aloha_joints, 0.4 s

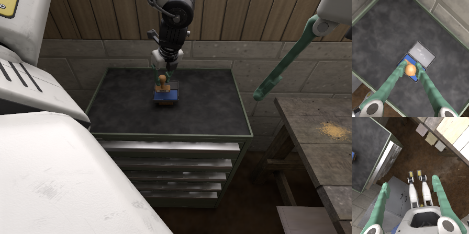R joints 169 -5 -99 90 -75 50 -172, 430 56 392, 0 0 -100, 0 -100 0, 124. L joints -26 138 29 101 -65 2 37, 567 544 122, 8 37 -93, 98 -21 0, 22. Torso joints 440. Camera 178 57 578, 47 49 -74, 72 -69 0
[-0.447, 2.416, 0.504, 1.757, -1.129, 0.039, 0.640, 0.18, 2.941, -0.090, -1.734, 1.567, -1.308, 0.864, -3.010, 1.00, 0.440]

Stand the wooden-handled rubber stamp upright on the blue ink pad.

[-0.542, 2.402, 0.584, 1.718, -1.147, -0.012, 0.634, 0.12, 2.939, -0.089, -1.733, 1.568, -1.307, 0.863, -3.008, 1.00, 0.440]
